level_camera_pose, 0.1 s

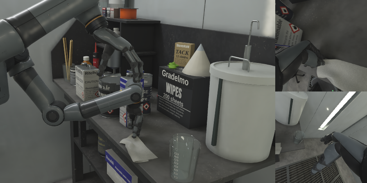R -47 197 796, 0 100 0, 96 0 -27, 96, tips 17 -13 122, 29 106 123, 6 107 125, -18 107 121. L 8 571 1162, -13 86 -49, -21 -51 -84, 0, tips 16 -40 125, 24 -53 126, 6 -50 126, -14 -43 57. Camera 598, 1 30 95, 100 -3 0
R488549449500600500596500473096t500500500i500500500m500500500r500500500 L502643541487586451479449416000t500500500i500500500m500500500r500500500

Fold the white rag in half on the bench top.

L502643539482586452471449419000t507459477i498524489m500521486
